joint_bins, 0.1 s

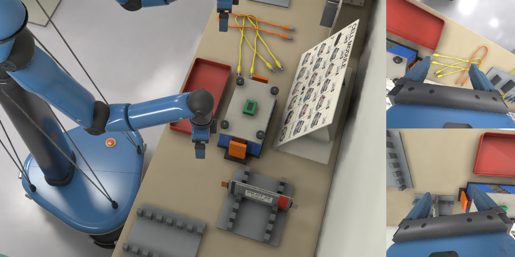R joints -2 18 96 0 -115 2, 530 -201 188, 0 0 -100, 0 100 0, 94. L joints 7 27 88 0 -115 -7, 575 270 219, 0 0 -100, 0 100 0, 94. Torso joints 802. Base. Camera 588 -981 1677, -5 48 -87, 100 8 -2

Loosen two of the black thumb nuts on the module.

128 128 128 128 128 128 255 128 128 128 128 128 128 255 128 135 140 125
